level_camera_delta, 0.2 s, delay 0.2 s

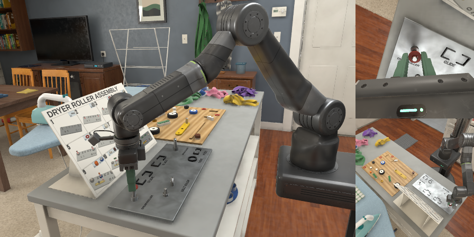R -146 420 658, 0 100 0, -14 0 99, 26. Base. Camera 484, -1 33 94, 100 4 0

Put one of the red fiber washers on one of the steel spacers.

R500511500500500500475 B500500500
